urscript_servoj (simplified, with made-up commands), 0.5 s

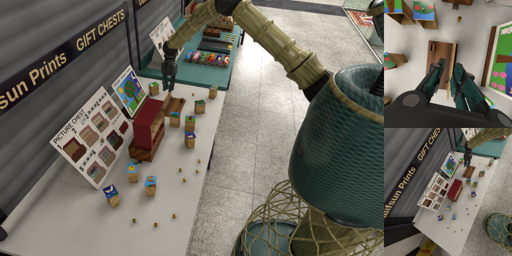R joints 126 26 -28 80 27 -52 57, 724 -660 148, 4 22 -97, 92 -38 -5, 23. Torso joints 703. Base. Camera 621 647 987, -3 -75 -66, -100 0 5
servoj([2.2025, 0.4460, -0.4904, 1.3961, 0.4630, -0.9080, 1.0036])
rq_move(202)
set_torso([0.703])
set_base([0.000, 0.000, 0.0000])

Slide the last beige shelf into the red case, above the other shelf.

servoj([2.1081, 0.3560, -0.5004, 1.4095, 0.3967, -0.7226, 0.9435])
set_base([0.000, 0.000, -0.0003])
